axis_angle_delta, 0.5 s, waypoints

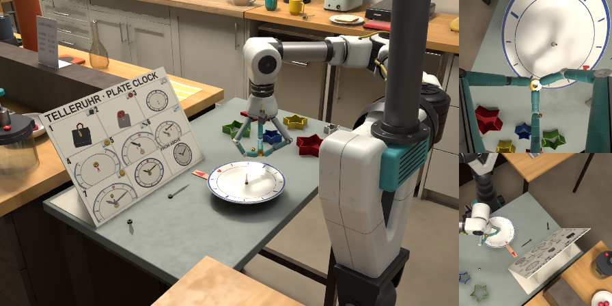R 447 -212 61, 0 0 -100, 98 17 0, 17, tips 0 -15 166, 13 7 167, -12 7 167. Camera -254 684 728, 59 -64 -49, -74 -67 -1

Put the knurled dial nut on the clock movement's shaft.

position: -1.3 7.3 -1.0; rotation: 0.00 0.01 1.00 33.2; gripper: 0.2; thumb: 0.0 0.4 -0.2; index: -0.7 -0.3 -0.3; middle: 0.6 -0.3 -0.3
